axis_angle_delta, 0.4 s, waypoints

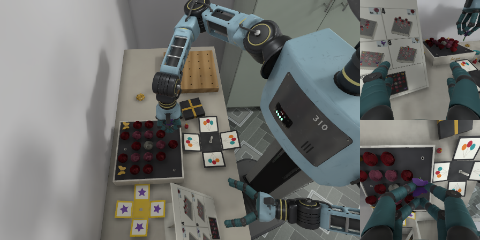R 360 -265 919, 2 6 -100, -94 34 0, 9, tips 19 -12 130, 19 14 131, -19 5 130, -19 -6 130. L 275 63 886, 80 -54 -26, -56 -83 0, 112, tips 19 66 131, 19 -66 131, -19 -66 131, -19 66 131. Base. Camera 483 142 1642, -20 -49 -85, -92 39 -1

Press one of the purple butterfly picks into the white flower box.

right position: 4.0 14.5 -1.9; rotation: 0.31 -0.65 0.69 0.5; gripper: 0.0; thumb: 0.0 0.9 -0.4; index: 0.0 -1.5 -0.6; middle: 0.0 -1.5 -0.8; ring: 0.0 1.4 -0.7
left position: 0.0 0.1 0.0; rotation: -0.87 0.09 -0.49 0.1; thumb: 0.0 0.0 0.0; index: 0.0 0.0 0.0; middle: 0.0 0.0 0.0
base: 0.0 0.0 0.0
